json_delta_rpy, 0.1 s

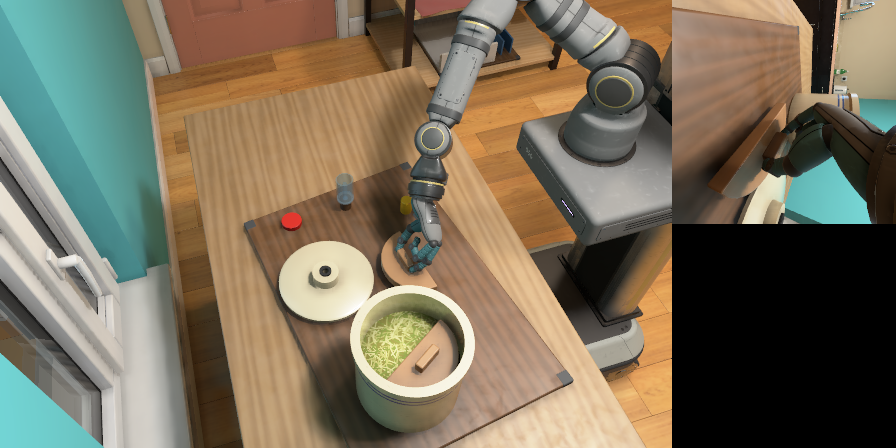R 512 131 855, 60 10 -79, -16 99 0, 25, tips 13 13 105, 12 64 105, 5 37 57. Base. Camera 770 701 1742, -14 -61 -78, -96 28 -5

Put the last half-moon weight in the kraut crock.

{"arm": {"position": {"x": 0.0, "y": 0.2, "z": 8.3}, "grip": 0.13}}
